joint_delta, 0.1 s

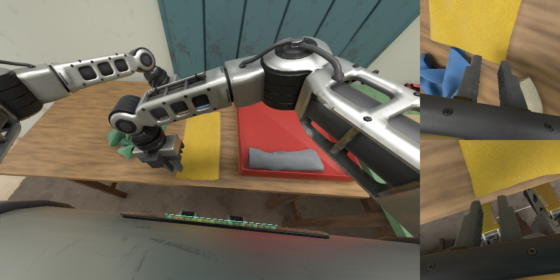R joints 85 -21 -106 80 99 -87 98, 254 126 864, -13 -25 -96, 5 -97 24, 20. L joints 73 42 -87 80 103 -63 -147, 513 148 861, 2 -47 -88, -3 88 -47, 22. Torso joints 413. Base. Head 5 58. Camera 109 6 1272, 53 5 -85, 9 -100 0

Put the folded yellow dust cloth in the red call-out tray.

R525540517567487503471504 L515520501533498488576500 B500500500
